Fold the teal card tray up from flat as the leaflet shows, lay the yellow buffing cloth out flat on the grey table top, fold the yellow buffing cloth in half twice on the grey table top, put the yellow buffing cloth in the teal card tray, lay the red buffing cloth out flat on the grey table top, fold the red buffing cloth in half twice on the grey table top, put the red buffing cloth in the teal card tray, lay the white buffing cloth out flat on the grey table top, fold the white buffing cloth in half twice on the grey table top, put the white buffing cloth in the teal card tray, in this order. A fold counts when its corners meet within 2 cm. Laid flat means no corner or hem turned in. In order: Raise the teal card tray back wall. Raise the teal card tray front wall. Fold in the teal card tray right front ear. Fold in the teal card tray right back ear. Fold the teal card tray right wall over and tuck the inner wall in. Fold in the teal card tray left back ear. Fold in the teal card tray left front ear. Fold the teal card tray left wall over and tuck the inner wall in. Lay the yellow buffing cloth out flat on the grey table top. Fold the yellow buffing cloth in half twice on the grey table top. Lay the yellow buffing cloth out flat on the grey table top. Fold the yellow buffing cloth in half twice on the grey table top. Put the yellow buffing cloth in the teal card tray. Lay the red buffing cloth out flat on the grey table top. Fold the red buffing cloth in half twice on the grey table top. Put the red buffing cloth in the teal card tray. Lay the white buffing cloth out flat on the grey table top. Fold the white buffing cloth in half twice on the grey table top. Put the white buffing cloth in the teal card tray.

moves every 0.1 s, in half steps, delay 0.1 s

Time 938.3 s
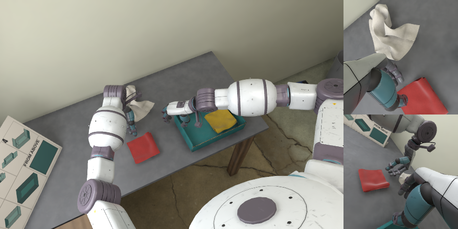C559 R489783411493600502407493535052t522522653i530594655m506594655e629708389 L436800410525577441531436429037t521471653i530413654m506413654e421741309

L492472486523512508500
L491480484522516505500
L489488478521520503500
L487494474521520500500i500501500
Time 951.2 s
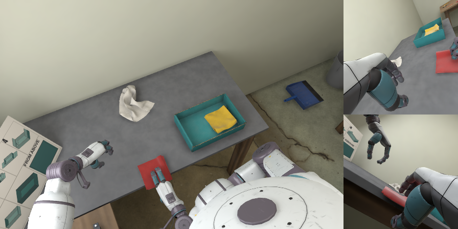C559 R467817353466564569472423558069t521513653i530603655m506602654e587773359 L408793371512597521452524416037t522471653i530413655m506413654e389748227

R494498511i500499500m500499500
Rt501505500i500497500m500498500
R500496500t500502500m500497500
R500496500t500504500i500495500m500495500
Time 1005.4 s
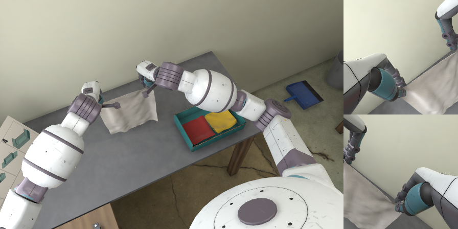C559 R459734430489598517445480581000t521547655i531564655m506563654e583737389 L412733407494598518529519406000t522451654i531435656m506438654e376702267

R483492536 L481492540
R481492540500498500500e483480511 L478492540
R481494540 L480494537500502500500
R484496537 L484498534
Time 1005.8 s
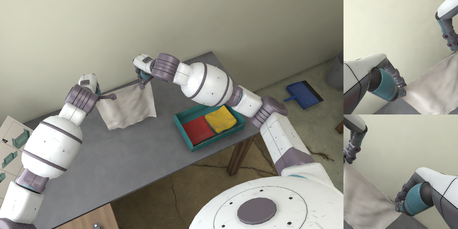C559 R456732438490598516444481581000t521547655i531564655m506563654e579734391 L408732415494598518529519406000t522451654i531435656m506438654e378701273

R485500535t501511497i499492497 L484502534
R484502534t501512496m500497499 L484506534e508496523
R485506533t500509498i499493498m500498500 L483508532
R487510527 L487512527
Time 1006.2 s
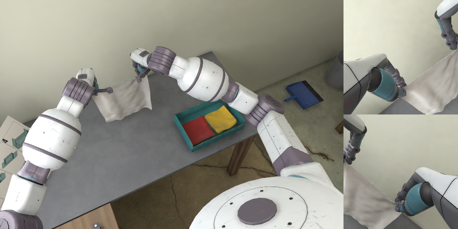C559 R452732445490598515444481581000t521547654i531565655m505563654e576732392 L405732422495598518528519406000t522451654i531435656m506438654e380700278

R491514520t500509497 L491516520
R492518514 L492518514
R494520511 L494520511
R497522505 L497522505502500501500
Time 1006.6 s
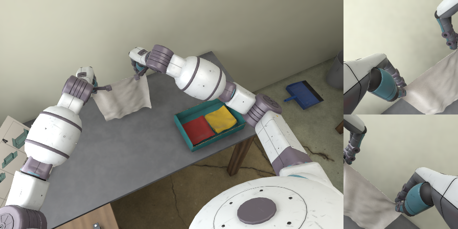C559 R451736450490598516444481581000t521547654i531564655m505563655e573733392 L403736426495598518528519406000t522451654i531435656m506438654e381701281

R500524500 L500522500
R504524493502500501500 L501520494502500501500
R507522490 L506520489504500502500
R510518482504500502500 L510518482
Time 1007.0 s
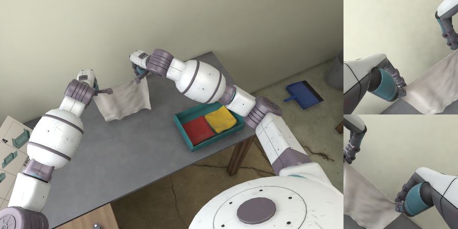C559 R451741449489598516444481581000t521547654i531564655m505563655e574735390 L402740426494598519528520406000t522451654i531435656m506438654e382704281

R511514476 L511516476
R514512471502500501500e524510493 L512512470503500499500e490504472
R516512470 L515514467
R517514468502500501500 L516512466
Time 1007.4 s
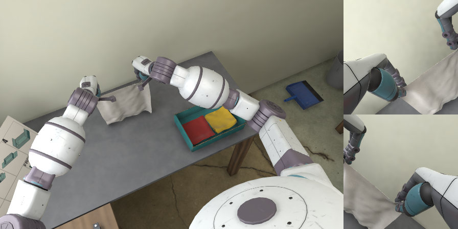C559 R453743444488598518445478580000t521547654i531564655m505563655e578738389 L405744421494598521528522407000t522451654i531435656m506438654e380706276

R515516467 L518516467500500500500
R514516469 L516516470502500501500
R514522469500500500500 L515520467
R515524467502500501500 L514522466502500501500
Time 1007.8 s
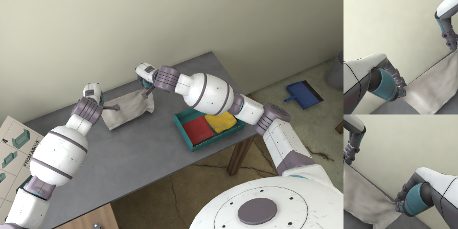C559 R457747437487597519445477580000t521547654i531564655m505563655e585742386 L409747413493597522528523407000t522451654i531435656m506438654e378709269

R513522468 L516522470
R512518474 L513520475e494506481
R509516480500500500500e515506497 L510512482500500500500
R506510489 L505506491
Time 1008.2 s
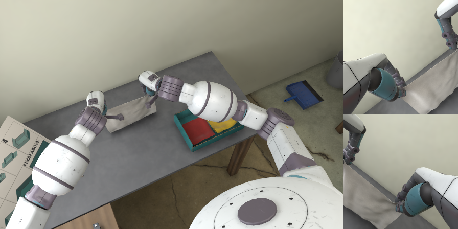C559 R459751431487597520445476580000t521547654i531564655m505563655e588745384 L411751408493597523528524407000t522451654i531435656m506438654e377711265

hold
hold
hold
hold
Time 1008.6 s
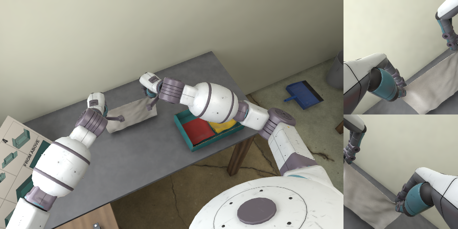C559 R460752431487597520445476580000t521547654i531564655m505563655e589745384 L412751408493597523528524407000t522451654i531435656m506438654e377711264

hold
hold
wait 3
R503506495 L504506493
R508512486 L506514485
